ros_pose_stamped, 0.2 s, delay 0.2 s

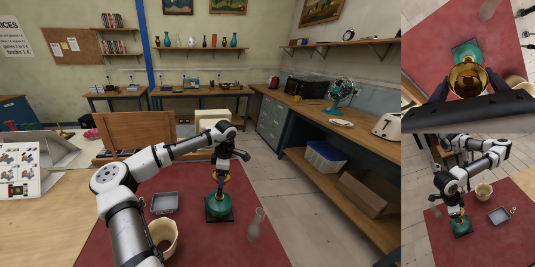R 691 -146 1042, 0 0 -100, -96 28 0, 78. Base. Camera 260 -10 1502, 87 -10 -49, -11 -99 0
pose: {position: {x: 0.6905, y: -0.1464, z: 1.0424}, orientation: {x: -0.602, y: 0.799, z: -0.001, w: 0.000}}
gripper: {position: 0.0783}
base: {forward: 0.0000, left: 0.0000, turn_left: 0.000}

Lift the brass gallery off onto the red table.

pose: {position: {x: 0.6800, y: -0.1412, z: 1.0415}, orientation: {x: -0.622, y: 0.783, z: -0.001, w: 0.000}}
gripper: {position: 0.0685}
